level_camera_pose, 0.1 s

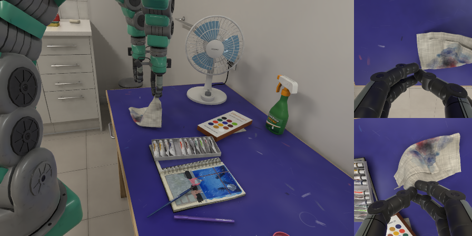R -50 360 806, 0 100 1, -25 -1 97, 0, tips 0 -2 144, 12 11 145, -12 2 147. L -141 360 950, 0 100 0, 28 0 -96, 0, tips 0 10 144, 12 1 144, -12 1 144. Camera 498, 3 50 87, 100 -7 0
R487590452500600501475499597000t500500500i500500500m500500500 L465590487500600500528500404000t500500500i500500500m500500500

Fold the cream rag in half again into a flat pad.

R488590451t500510494i500495498m500488495 Lt500503501i500497502m500498501
